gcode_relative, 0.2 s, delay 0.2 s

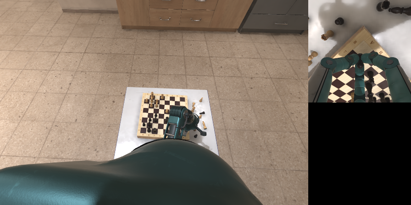R 424 -44 486, 0 0 -100, -53 85 0, 5, tips 0 -10 151, 10 6 151, -9 5 152. Camera 94 23 1264, 48 17 -86, 34 -94 0

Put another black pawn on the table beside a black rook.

G91 G1 X-10.2 Y-31.3 Z-8.7 A-0.4 B0.3 C-2.9 S0.0
